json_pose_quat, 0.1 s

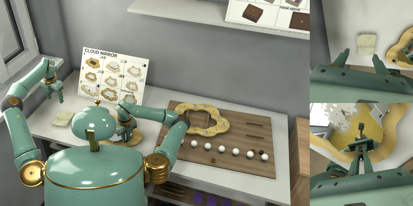R 453 -109 37, -1 0 -100, 53 -85 0, 14. L 674 269 141, 0 -1 -100, -46 -89 0, 70. Base. Camera -585 -162 1163, 76 -7 -65, -7 -100 2
{"right": {"position": [0.453, -0.109, 0.037], "rotation": [0.001, 0.961, 0.277, -0.004], "gripper": 0.014}, "left": {"position": [0.674, 0.269, 0.141], "rotation": [0.002, 0.971, -0.239, 0.001], "gripper": 0.070}, "base": [0.000, 0.000, 0.000]}

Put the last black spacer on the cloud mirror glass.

{"right": {"position": [0.454, -0.108, 0.034], "rotation": [0.001, 0.961, 0.277, -0.003], "gripper": 0.000}}
